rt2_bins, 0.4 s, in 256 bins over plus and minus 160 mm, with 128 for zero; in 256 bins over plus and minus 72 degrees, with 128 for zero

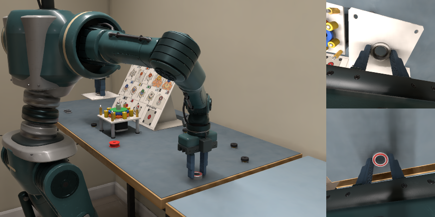R 258 -413 19, 0 0 -100, 98 -18 0, 34. L 382 278 143, 0 0 -100, 17 98 0, 43. Base. Camera -480 -1050 455, 67 71 -24, 73 -69 0

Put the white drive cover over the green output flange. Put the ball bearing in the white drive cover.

0 128 128 128 128 128 128 195 122 80 136 128 128 128 173 128 128 128
